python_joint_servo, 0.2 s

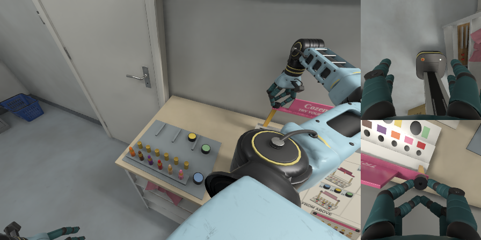R joints 84 123 -81 70 -88 95 92, 102 -742 218, 0 0 -100, 82 57 0, 20, tips 18 -18 130, 19 18 131, -19 4 126, -19 -6 127. L joints 49 47 -67 119 -118 95 -25, 382 149 62, 0 0 -100, 0 -100 0, 112, tips 19 66 131, 19 -66 131, -19 -66 131, -19 66 131. Torso joints 759. Base. Head -50 45. Camera 103 -66 612, 45 -55 -70, -77 -64 0
right.servo_j([1.472, 2.155, -1.421, 1.218, -1.543, 1.651, 1.600])
right.gripper.move(0.020)
right.move_thumb(0.018, -0.018, 0.130)
right.move_index(0.019, 0.018, 0.131)
right.move_middle(-0.019, 0.004, 0.126)
right.move_ring(-0.019, -0.006, 0.127)
left.servo_j([0.851, 0.813, -1.173, 2.076, -2.060, 1.659, -0.428])
left.gripper.move(0.112)
left.move_thumb(0.019, 0.066, 0.131)
left.move_index(0.019, -0.066, 0.131)
left.move_middle(-0.019, -0.066, 0.131)
left.move_ring(-0.019, 0.066, 0.131)
torso.move(0.759)
base.move(0.000, 0.000, 0.000)
head.move(-0.880, 0.778)

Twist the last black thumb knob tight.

right.servo_j([1.470, 2.152, -1.421, 1.212, -1.542, 1.651, 1.623])
right.gripper.move(0.005)
right.move_thumb(0.019, -0.001, 0.124)
right.move_index(0.019, -0.008, 0.119)
right.move_middle(-0.019, -0.009, 0.119)
right.move_ring(-0.019, 0.007, 0.120)
left.servo_j([0.851, 0.812, -1.173, 2.076, -2.060, 1.659, -0.428])
